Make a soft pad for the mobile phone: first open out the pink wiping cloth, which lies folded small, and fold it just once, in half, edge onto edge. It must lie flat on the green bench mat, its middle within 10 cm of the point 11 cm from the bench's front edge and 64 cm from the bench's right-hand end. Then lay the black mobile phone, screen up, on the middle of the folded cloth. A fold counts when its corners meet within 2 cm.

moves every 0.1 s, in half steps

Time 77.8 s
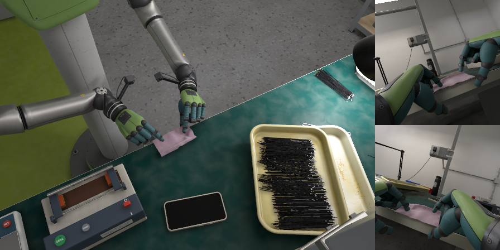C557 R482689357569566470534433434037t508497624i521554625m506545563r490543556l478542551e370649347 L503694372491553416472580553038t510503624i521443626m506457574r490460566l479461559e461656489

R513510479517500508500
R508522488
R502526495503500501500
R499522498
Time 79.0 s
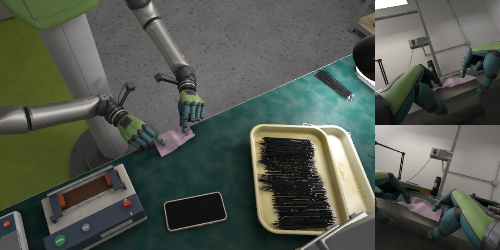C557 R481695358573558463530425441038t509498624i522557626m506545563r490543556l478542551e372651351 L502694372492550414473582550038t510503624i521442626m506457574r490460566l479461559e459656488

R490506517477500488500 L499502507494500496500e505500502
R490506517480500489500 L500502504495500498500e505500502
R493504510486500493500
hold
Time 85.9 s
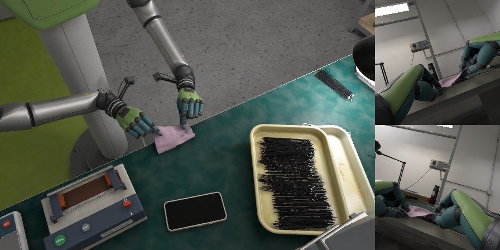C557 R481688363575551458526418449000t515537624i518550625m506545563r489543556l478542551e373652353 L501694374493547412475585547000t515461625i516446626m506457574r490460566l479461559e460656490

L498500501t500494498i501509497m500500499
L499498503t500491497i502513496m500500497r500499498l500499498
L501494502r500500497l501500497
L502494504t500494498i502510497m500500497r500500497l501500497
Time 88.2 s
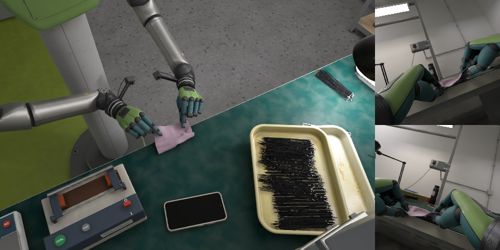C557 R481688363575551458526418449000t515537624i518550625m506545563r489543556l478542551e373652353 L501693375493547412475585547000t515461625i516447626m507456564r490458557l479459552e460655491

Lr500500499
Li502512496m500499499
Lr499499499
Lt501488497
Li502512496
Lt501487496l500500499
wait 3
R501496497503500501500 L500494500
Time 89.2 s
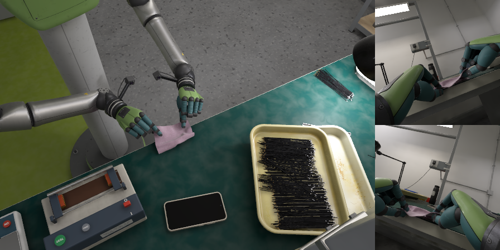C557 R481688363575551458526418449000t515537624i518550625m506545563r489543556l478542551e373652353 L501693375493547412475585547000t515462625i516448626m507455563r489457556l478459551e460655491

R503494497503500503500 L499490498i502513495
R502492495503500503500 L500484496503500501500
R502492495505498502500 L502480495506500504500
R502492495505498502500 L504474494511500506500
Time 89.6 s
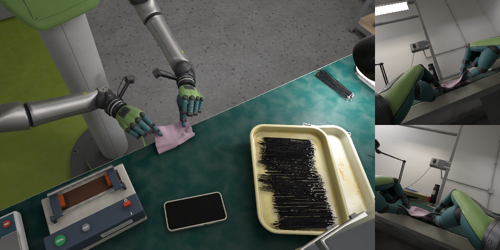C557 R481687362574554460528420446000t515537624i518550625m506545563r489543556l478542551e372651352 L501689374492549413474583549000t515461625i516447626m507455563r489457556l478459551e461655493

R503492497505500502500 L503472492514500507500
R502494495505500502500 L501474493511500506500
R502494495505500502500 L502482495509500505500
R501496497 L501490497
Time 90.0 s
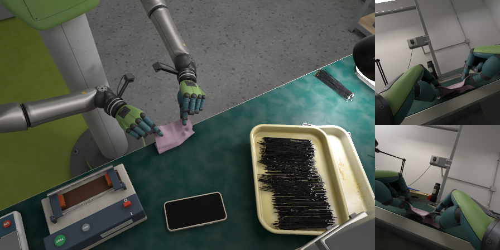C557 R482686361574556462529423444000t515537624i518550625m506545563r489543556l478542551e371651351 L502685373490555417471578556000t515461625i516447626m507455563r489457556l478459551e467652498

hold
L500500500
hold
hold
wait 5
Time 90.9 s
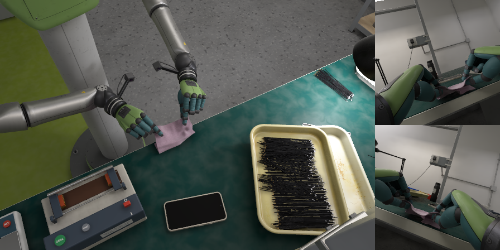C557 R482685361573557462530423443000t515537624i518550625m506545563r489543556l478542551e371651351 L502684373490556418471577556000t515461625i516447626m507455563r489457556l478459551e468652498

hold
hold
hold
hold
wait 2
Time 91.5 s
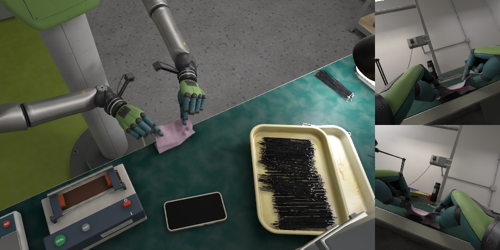C557 R482685361573557462530423443000t515537624i518550625m506545563r489543556l478542551e371651351 L502684373490556418471577556000t515461625i516447626m507455563r489457556l478459551e468652498

hold
hold
hold
hold
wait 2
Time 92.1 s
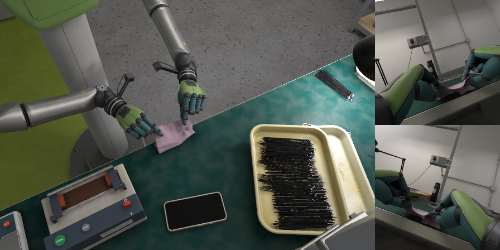C557 R482685361573557462530423443000t515537624i518550625m506545563r489543556l478542551e371651351 L502684373490556418471577556000t515461625i516447626m507455563r489457556l478459551e468652498

hold
hold
hold
hold
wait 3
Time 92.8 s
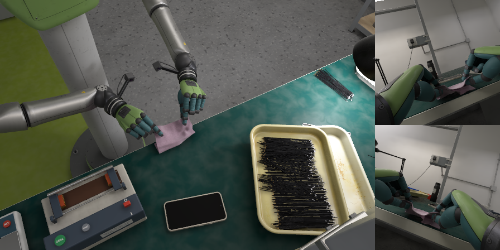C557 R482685361573557462530423443000t515537624i518550625m506545563r489543556l478542551e371651351 L502684373490556418471577556000t515461625i516447626m507455563r489457556l478459551e468652498

hold
hold
hold
hold
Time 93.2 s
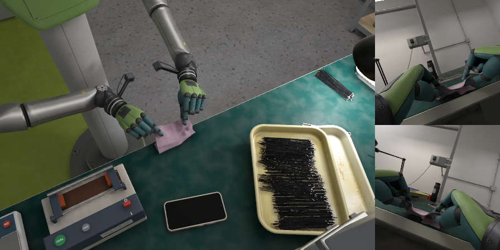C557 R482685361573557462530423443000t515537624i518550625m506545563r489543556l478542551e371651351 L502684373490556418471577556000t515461625i516447626m507455563r489457556l478459551e468652498

hold
hold
hold
hold
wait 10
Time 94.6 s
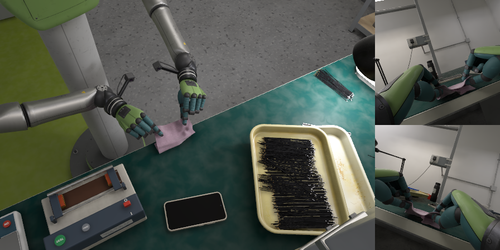C557 R482685361573557462530423443000t515537624i518550625m506545563r489543556l478542551e371651351 L502684373490556418471577556000t515461625i516447626m507455563r489457556l478459551e468652498

hold
hold
hold
hold
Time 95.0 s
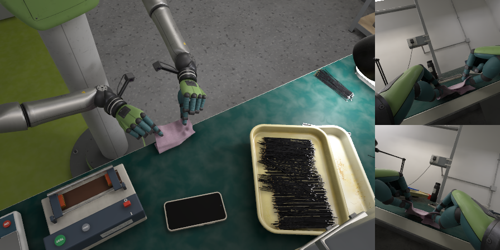C557 R482685361573557462530423443000t515537624i518550625m506545563r489543556l478542551e371651351 L502684373490556418471577556000t515461625i516447626m507455563r489457556l478459551e468652498

hold
hold
hold
hold
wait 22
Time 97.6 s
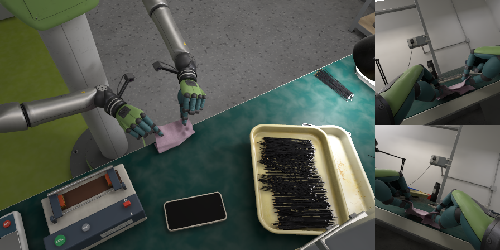C557 R482685361573557462530423443000t515537624i518550625m506545563r489543556l478542551e371651351 L502684373490556418471577556000t515461625i516447626m507455563r489457556l478459551e468652498

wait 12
Lt499502499i500498500
hold
hold
Li501498500
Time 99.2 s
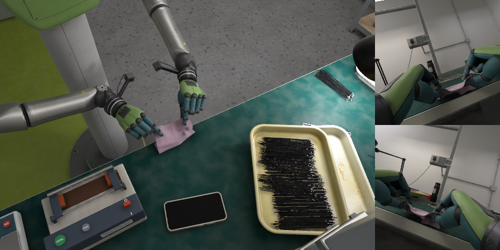C557 R482685361573557462530423443000t515537624i518550625m506545563r489543556l478542551e371651351 L502684373490556418471577556000t514463624i516446626m507455563r489457556l478459551e468652498

Li501498500
hold
Li501498500
Li501498500
Li501498500
Li501498500
Li501498500
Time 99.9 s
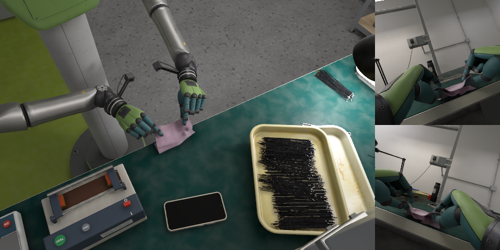C557 R482685361573557462530423443000t515537624i518550625m506545563r489543556l478542551e371651351 L502684373490556418471577556000t514463624i519442626m507455563r489457556l478459551e468652498

Li501498500
L501500502i501498500
L502498504i501498500
L504498505i501498500
L504498505i501498500
